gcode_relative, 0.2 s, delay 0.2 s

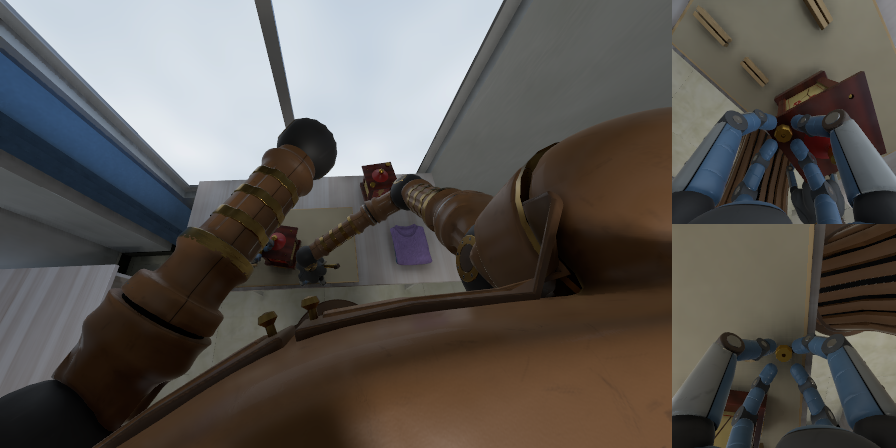R 365 -12 779, 0 0 -100, -44 90 0, 37, tips 0 -28 178, 29 0 179, -1 28 179, -28 1 179. L 509 172 944, 0 0 -100, 97 -25 0, 36, tips 0 28 179, 28 0 179, 0 -28 179, -28 0 179. Camera 96 -22 1848, 41 -15 -90, -35 -94 0

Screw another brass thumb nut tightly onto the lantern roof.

T1 G91 G1 X-0.2 Y-0.2 Z0.1 A0.0 B0.0 C0.0 S37.3
T2 G91 G1 X-0.4 Y-0.1 Z-1.8 A0.0 B0.1 C10.1 S35.8
